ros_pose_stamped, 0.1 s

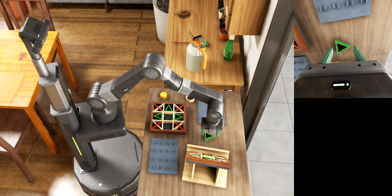R 617 -301 866, 0 0 -100, 95 -32 0, 66. Base. Camera 206 -1106 2343, 7 60 -79, 98 -18 -6
pose: {position: {x: 0.6174, y: -0.3014, z: 0.8661}, orientation: {x: -0.812, y: -0.583, z: 0.001, w: 0.001}}
gripper: {position: 0.0662}
base: {forward: 0.0000, left: 0.0000, turn_left: 0.000}

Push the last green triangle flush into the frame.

pose: {position: {x: 0.6186, y: -0.3009, z: 0.8510}, orientation: {x: -0.812, y: -0.583, z: 0.001, w: 0.001}}
base: {forward: 0.0000, left: -0.0001, turn_left: 0.000}
